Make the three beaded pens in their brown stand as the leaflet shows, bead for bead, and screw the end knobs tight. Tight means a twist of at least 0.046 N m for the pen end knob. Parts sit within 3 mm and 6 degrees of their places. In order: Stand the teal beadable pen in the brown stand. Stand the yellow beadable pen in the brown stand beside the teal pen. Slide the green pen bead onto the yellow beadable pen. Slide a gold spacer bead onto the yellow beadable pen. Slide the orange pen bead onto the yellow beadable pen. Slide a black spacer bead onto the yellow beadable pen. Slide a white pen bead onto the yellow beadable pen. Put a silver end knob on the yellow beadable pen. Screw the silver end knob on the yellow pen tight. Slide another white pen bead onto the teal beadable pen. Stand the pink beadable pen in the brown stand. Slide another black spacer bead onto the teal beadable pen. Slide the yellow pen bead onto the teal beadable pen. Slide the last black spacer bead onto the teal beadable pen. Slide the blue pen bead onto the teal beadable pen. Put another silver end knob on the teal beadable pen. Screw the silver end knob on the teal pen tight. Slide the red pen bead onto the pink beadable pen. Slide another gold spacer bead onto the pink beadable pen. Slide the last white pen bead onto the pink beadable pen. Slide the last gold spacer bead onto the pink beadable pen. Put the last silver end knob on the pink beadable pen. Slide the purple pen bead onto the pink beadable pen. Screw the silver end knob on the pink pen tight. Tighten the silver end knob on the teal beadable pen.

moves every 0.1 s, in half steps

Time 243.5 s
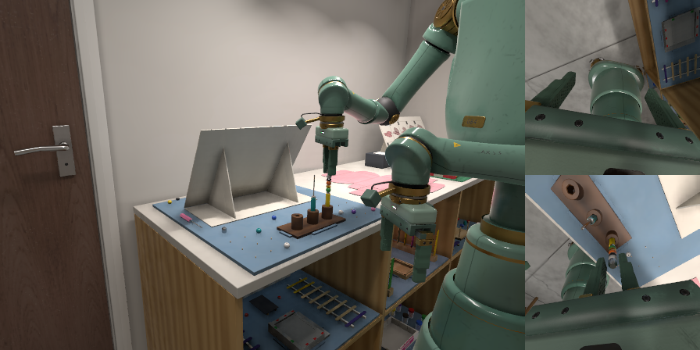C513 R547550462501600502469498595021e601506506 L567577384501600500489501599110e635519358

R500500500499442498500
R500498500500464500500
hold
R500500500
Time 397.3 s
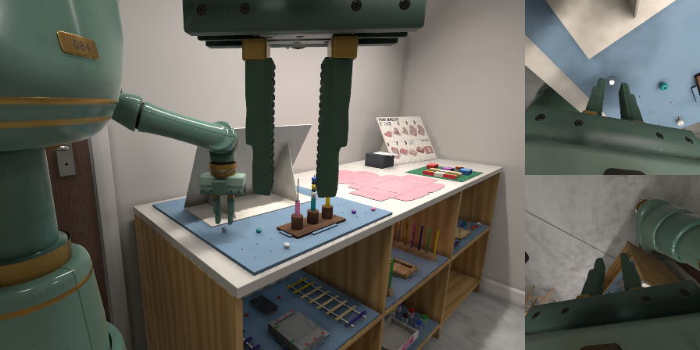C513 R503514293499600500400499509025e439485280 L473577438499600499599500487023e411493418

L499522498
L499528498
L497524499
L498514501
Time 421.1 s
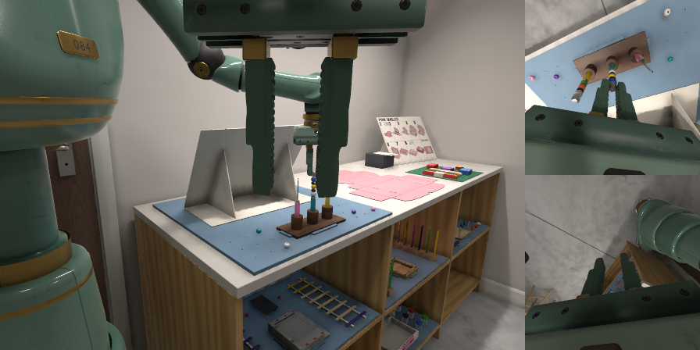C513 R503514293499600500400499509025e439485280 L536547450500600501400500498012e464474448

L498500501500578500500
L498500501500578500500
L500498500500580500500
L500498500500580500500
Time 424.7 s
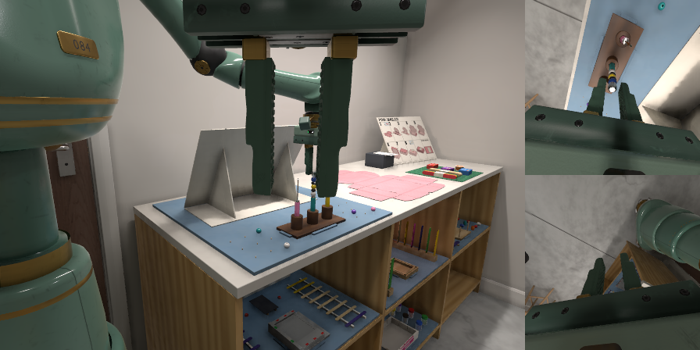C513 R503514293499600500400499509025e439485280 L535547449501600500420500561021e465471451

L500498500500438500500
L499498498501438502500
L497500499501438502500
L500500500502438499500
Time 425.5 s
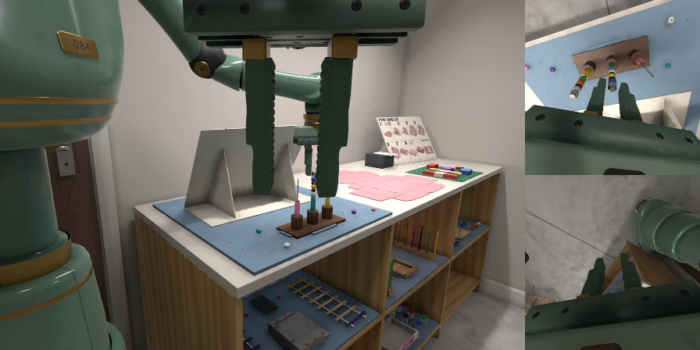C513 R503514293499600500400499509025e439485280 L536547451500600501404500473021e465473449

L500500500500438500500
L500500500500438500500
L500498500500438500500
L497500499500438500500
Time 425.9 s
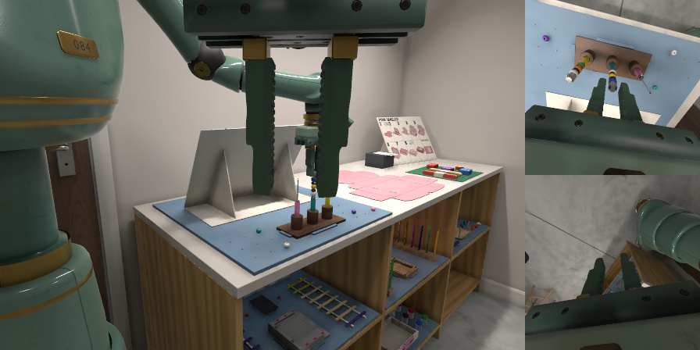C513 R503514293499600500400499509025e439485280 L535547451499600501427500432021e465474447

L497500499500438500500
L500500500500438500500
L500498500500440500500
L499498498500438500500
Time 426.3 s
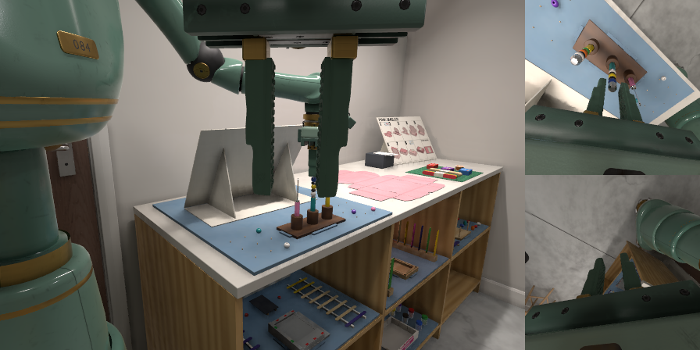C513 R503514293499600500400499509025e439485280 L535547452499600500459500409021e464475445

L500500500500450500500
L500500500500474500500
hold
hold
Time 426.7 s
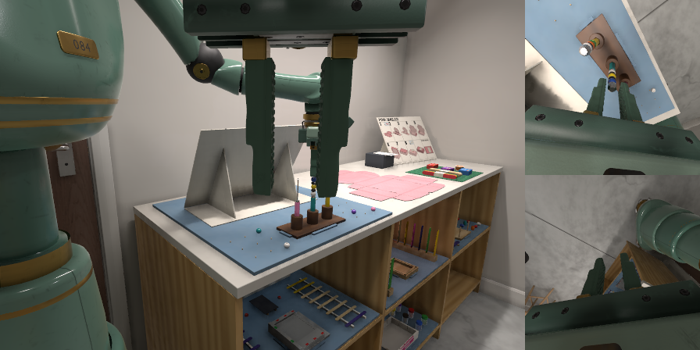C513 R503514293499600500400499509025e439485280 L535547452499600500487500401021e464476444

hold
hold
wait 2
L500498500500500500497
L500498500500500500497
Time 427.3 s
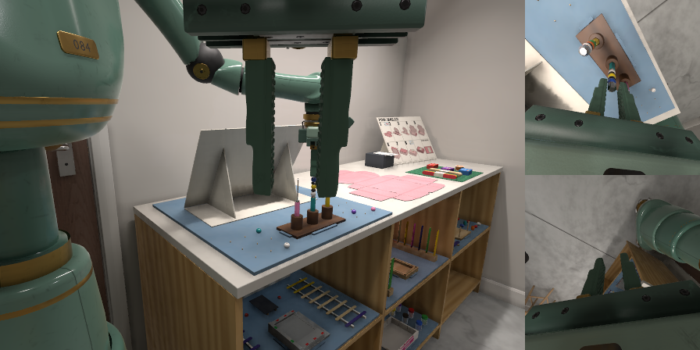C513 R503514293499600500400499509025e439485280 L535547451499600500487500401018e464476444

L500500500500500500497
hold
L498498501500500500497
L498498501
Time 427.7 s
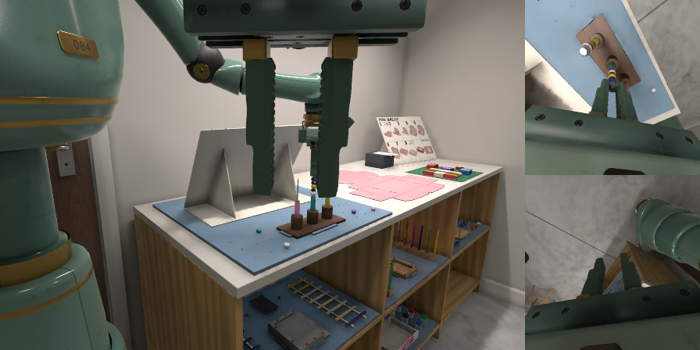C513 R503514293499600500400499509025e439485280 L535547452499600500487500401013e464476444

L500500500500500500497
L500500500
hold
hold
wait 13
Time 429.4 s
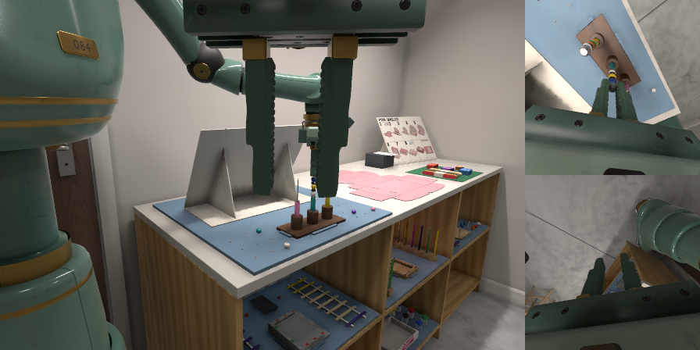C513 R503514293499600500400499509025e439485280 L535548452499600500487500401012e464476444

L500498500500514500500
L500498500500546500500
L500498500500570500500
L498498501500580500500
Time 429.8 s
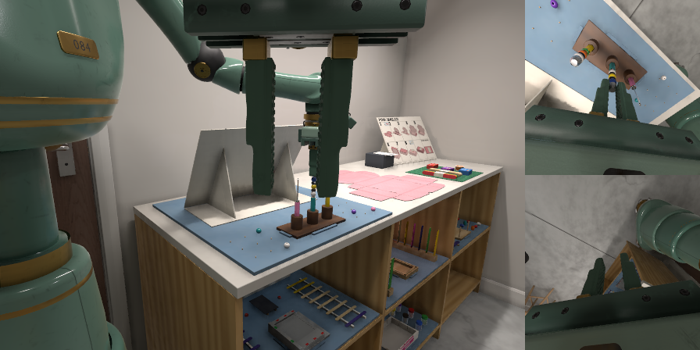C513 R503514293499600500400499509025e439485280 L535547451499600500452500412012e465475445

L497498499500580500500
L499500498500580500500
L500500500500580500500
L500498500500580500500
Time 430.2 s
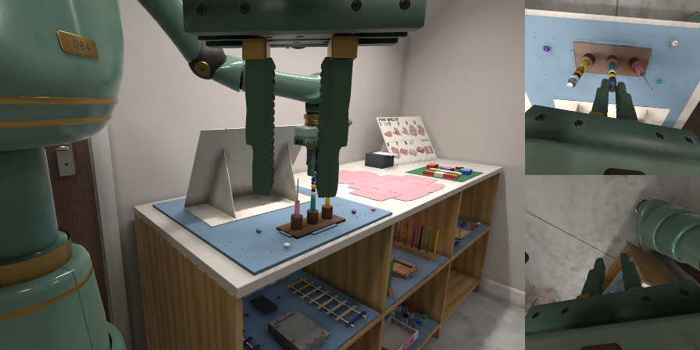C513 R503514293499600500400499509025e439485280 L536548451499600501411500455012e465473448

L500498500499580498500
L500498500499580498500
L497498499500580500500
L497498499500578500500
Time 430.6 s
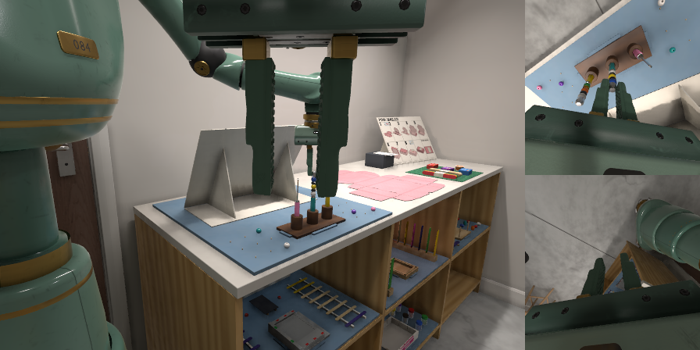C513 R503514293499600500400499509025e439485280 L536548450500600501401500513012e465472450

L500500500500580500500
L498500501500580500500
L497498499500582500500
L497498499500580500500
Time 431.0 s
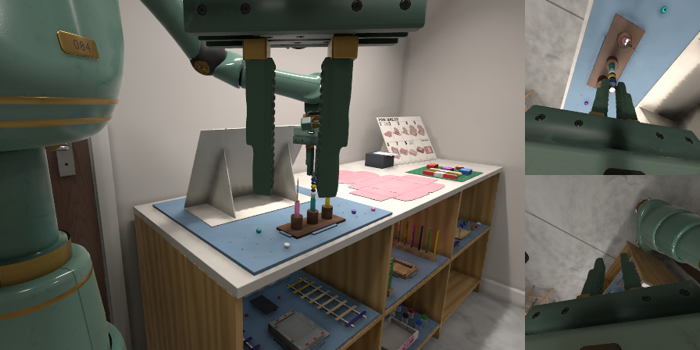C513 R503514293499600500400499509025e439485280 L535548449501600501426500567012e465471452

L500498500500580500500
L500498500500580500500
L498498501498580501500
L498500501500580500500
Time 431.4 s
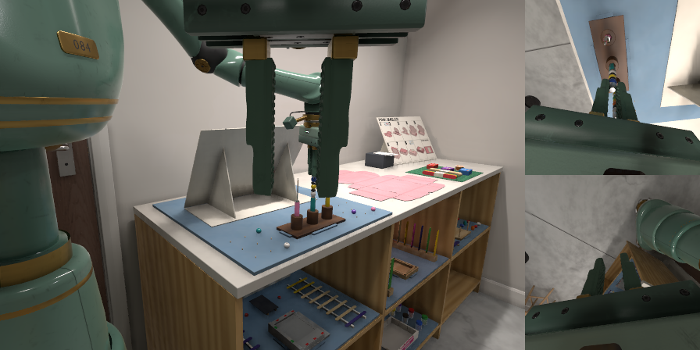C513 R503514293499600500400499509025e439485280 L534548449501600500476500597012e465469453

L498500501500580500500
L498498501500566500500
L500498500500534500500
hold
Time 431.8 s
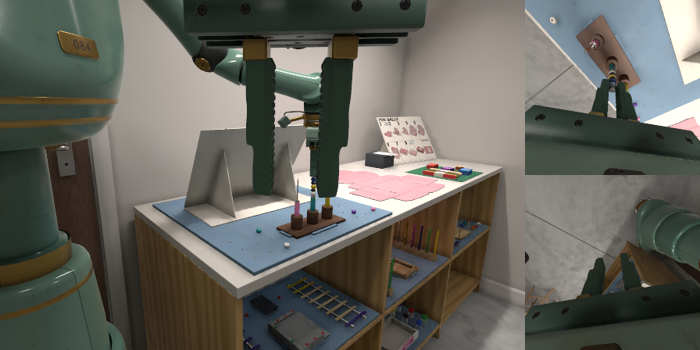C513 R503514293499600500400499509025e439485280 L534548449501600500513500599012e465469454

hold
L500498500500500500509
hold
hold
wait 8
